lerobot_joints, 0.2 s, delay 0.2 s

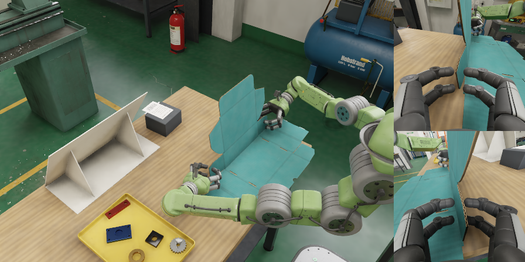R joints 25 10 55 17 114 -129 39, 563 -170 42, 13 93 -33, 98 -18 -10, 15, tips 18 -15 131, 18 16 129, -18 13 130, -18 -17 130. L joints 26 13 53 15 114 -129 35, 569 180 42, 14 -93 -33, -98 -17 6, 15, tips 18 14 130, 18 -17 129, -18 -15 131, -18 15 131. Torso joints 645. Base. Camera 74 871 1018, 47 -57 -67, -77 -63 0
{"right_j1.pos": 24.9, "right_j2.pos": 9.7, "right_j3.pos": 55.1, "right_j4.pos": 17.0, "right_j5.pos": 114.2, "right_j6.pos": -129.0, "right_j7.pos": 38.9, "right_grip.pos": 12, "right_thumb_x.pos": 18.5, "right_thumb_y.pos": -15.2, "right_thumb_z.pos": 130.5, "right_index_x.pos": 18.4, "right_index_y.pos": 15.6, "right_index_z.pos": 129.3, "right_middle_x.pos": -18.4, "right_middle_y.pos": 13.0, "right_middle_z.pos": 130.0, "right_ring_x.pos": -18.4, "right_ring_y.pos": -17.5, "right_ring_z.pos": 130.4, "left_j1.pos": 25.7, "left_j2.pos": 13.1, "left_j3.pos": 52.8, "left_j4.pos": 14.6, "left_j5.pos": 114.2, "left_j6.pos": -129.0, "left_j7.pos": 35.0, "left_grip.pos": 12, "left_thumb_x.pos": 18.1, "left_thumb_y.pos": 14.1, "left_thumb_z.pos": 129.9, "left_index_x.pos": 18.4, "left_index_y.pos": -17.0, "left_index_z.pos": 129.4, "left_middle_x.pos": -18.4, "left_middle_y.pos": -15.1, "left_middle_z.pos": 131.3, "left_ring_x.pos": -18.4, "left_ring_y.pos": 14.8, "left_ring_z.pos": 131.0, "t1.pos": 645.0, "forward.pos": 0.0, "left.pos": 0.0, "turn_left.pos": 0.0}

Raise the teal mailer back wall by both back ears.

{"right_j1.pos": 25.3, "right_j2.pos": 12.2, "right_j3.pos": 53.7, "right_j4.pos": 15.2, "right_j5.pos": 114.8, "right_j6.pos": -130.9, "right_j7.pos": 39.5, "right_grip.pos": 33, "right_thumb_x.pos": 18.5, "right_thumb_y.pos": -28.7, "right_thumb_z.pos": 130.1, "right_index_x.pos": 18.4, "right_index_y.pos": 29.8, "right_index_z.pos": 130.3, "right_middle_x.pos": -18.4, "right_middle_y.pos": 29.2, "right_middle_z.pos": 130.1, "right_ring_x.pos": -18.4, "right_ring_y.pos": -29.3, "right_ring_z.pos": 130.2, "left_j1.pos": 25.7, "left_j2.pos": 12.9, "left_j3.pos": 53.1, "left_j4.pos": 14.6, "left_j5.pos": 114.3, "left_j6.pos": -129.1, "left_j7.pos": 35.1, "left_grip.pos": 33, "left_thumb_x.pos": 18.1, "left_thumb_y.pos": 28.8, "left_thumb_z.pos": 130.9, "left_index_x.pos": 18.4, "left_index_y.pos": -29.8, "left_index_z.pos": 130.7, "left_middle_x.pos": -18.4, "left_middle_y.pos": -29.2, "left_middle_z.pos": 130.8, "left_ring_x.pos": -18.4, "left_ring_y.pos": 28.7, "left_ring_z.pos": 131.0, "t1.pos": 645.1, "forward.pos": 0.0, "left.pos": -0.1, "turn_left.pos": 0.0}
